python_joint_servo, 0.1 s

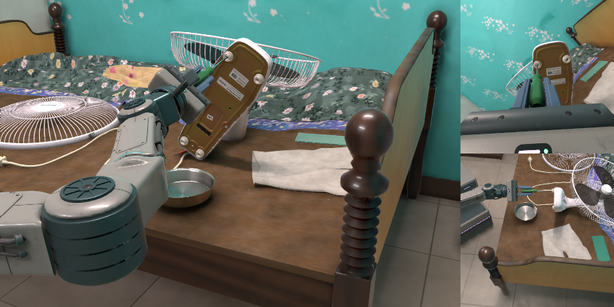R joints 32 86 90 111 -12 -34 145, 664 319 759, 70 70 14, 60 -47 -65, 23. Torso joints 156. Camera 390 -649 1007, 30 87 -39, 94 -33 -2
arm.servo_j([0.567, 1.505, 1.577, 1.933, -0.217, -0.599, 2.525])
arm.gripper.move(0.023)
torso.move(0.156)

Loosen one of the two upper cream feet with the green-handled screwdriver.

arm.servo_j([0.554, 1.349, 1.460, 1.929, -0.339, -0.633, 2.315])
arm.gripper.move(0.000)
